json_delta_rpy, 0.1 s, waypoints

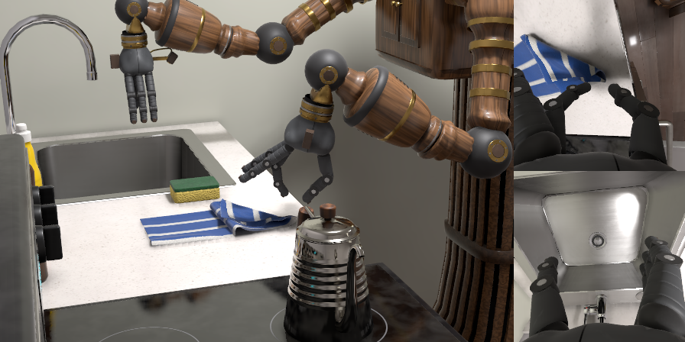R 698 -236 131, 0 0 -100, 0 100 0, 126, tips 0 -75 145, 23 74 147, 0 74 147, -23 74 147. L 482 279 65, 22 -10 -97, -88 41 -24, 26, tips 0 23 145, 23 -103 129, 0 -20 146, -23 -99 133. Camera 938 1718 570, -25 -92 -29, -96 27 -3

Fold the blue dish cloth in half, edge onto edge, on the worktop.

{"right": {"position": {"x": 1.0, "y": -0.7, "z": -0.5}}, "left": {"position": {"x": 60.0, "y": -17.0, "z": 16.7}, "rotation": {"roll": -1.2, "pitch": -0.5, "yaw": 17.0}, "grip": 0.17, "thumb": {"thumb_x": 0.0, "thumb_y": 0.0, "thumb_z": -0.2}, "index": {"index_x": 0.0, "index_y": 0.4, "index_z": 0.3}, "middle": {"middle_x": 0.0, "middle_y": 0.1, "middle_z": 0.7}, "ring": {"ring_x": 0.0, "ring_y": -3.7, "ring_z": -2.9}}}
